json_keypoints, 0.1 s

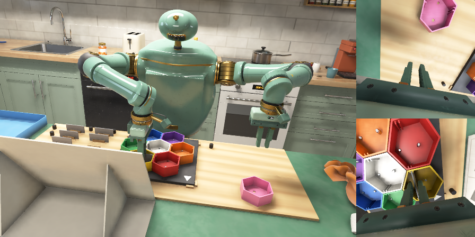R 577 -45 59, 0 0 -100, 100 0 0, 14. L 513 358 116, 0 0 -100, 1 -100 0, 18. Base. Camera 1271 144 531, -90 -9 -42, -13 99 6
{"right": {"points": [576.6, -45.0, 178.5, 560.0, -45.1, 58.5, 593.8, -45.0, 58.6]}, "left": {"points": [512.8, 357.6, 236.3, 513.3, 339.2, 116.2, 512.8, 377.2, 116.4]}, "base": [0.0, 0.0, 0.000]}

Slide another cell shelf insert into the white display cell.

{"right": {"points": [576.2, -44.8, 189.6, 559.5, -44.9, 69.5, 593.3, -44.8, 69.6]}, "left": {"points": [512.8, 357.5, 236.3, 513.3, 339.1, 116.2, 512.8, 377.1, 116.4]}, "base": [0.1, 0.0, 0.000]}
